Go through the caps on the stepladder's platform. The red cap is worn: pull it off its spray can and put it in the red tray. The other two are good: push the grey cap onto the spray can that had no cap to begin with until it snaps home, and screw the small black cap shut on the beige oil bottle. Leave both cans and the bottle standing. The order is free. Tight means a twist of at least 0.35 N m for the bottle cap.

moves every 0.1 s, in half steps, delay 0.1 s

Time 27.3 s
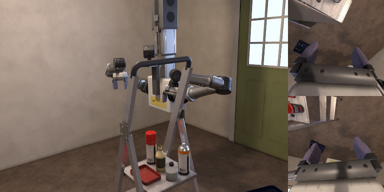C513 R459586671502599484420511559094e436564753 L540602616483598499425488565094e626579628

hold
L503500512
L509500527
L517500546
L523500560
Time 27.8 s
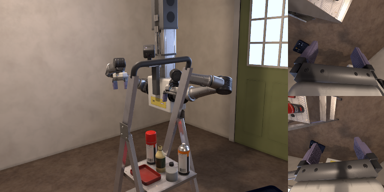C513 R459586671502599484420511559094e436564753 L542602622483598498425488565094e629579629

L523500560
L518500550
L512500533
hold
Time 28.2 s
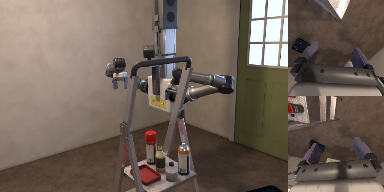C513 R459586671502599484420511559094e436564753 L546602632483598498425488565094e633579633

L500500502
hold
hold
R500498500 L500498500
R500490500e500490500 L500490500e500490500
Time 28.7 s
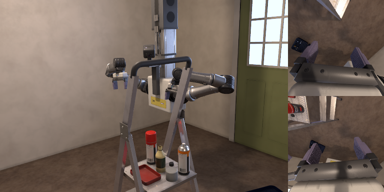C513 R459586671502599484420511559094e436564753 L546602633483598499425488565094e633579634

R500480500e500478500 L500480500e500480500
R500470500e500468500 L500470500e500468500
R500462500e500464500 L500462500e500462500
R500454500e502458500 L500454500e500456500
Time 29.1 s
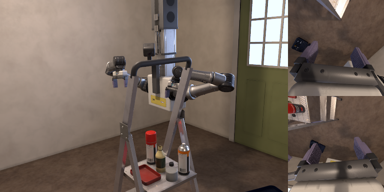C513 R459581671502599484420511559094e436560753 L546598633483599499425488565094e633575634

R500450500e504454500 L500450500e498454500
R500450500e502456500 L500450500e498456500
R500456500e500458500 L500456500e500458500
R500460500e500460500 L500460500e500458500
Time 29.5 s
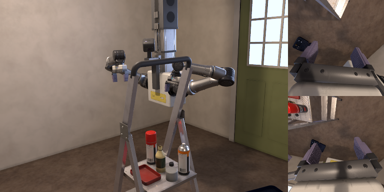C513 R459571671502599484420511559094e437550753 L547588633483598498425488565094e633565634

R500462500e500460500 L500462500e500460500
R500460500e500460500 L500460500e500462500
R500462500e500460500 L500460500e500462500
R500462500e500462500 L500462500e500462500
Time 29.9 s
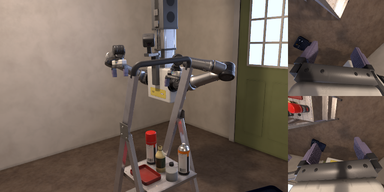C513 R459562671502599484420511559094e437541753 L547579633483598499425488565094e633556634

R500462500e498462500 L500464500e500462500
R500460500e500460500 L500460500e500460500
R500460500e500460500 L500460500e500460500
R500462500e500462500 L500462500e500460500
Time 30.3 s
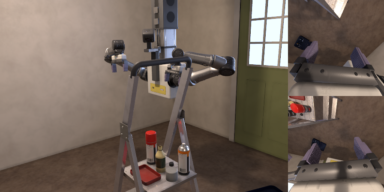C513 R459554671502599484420511559094e437533753 L546570633483598499425488565094e633548634

R500460500e500462500 L500462500e500460500
R500462500e500462500 L500462500e500462500
R500462500e500462500 L500460500e500462500
R500464500e500462500 L500464500e500464500
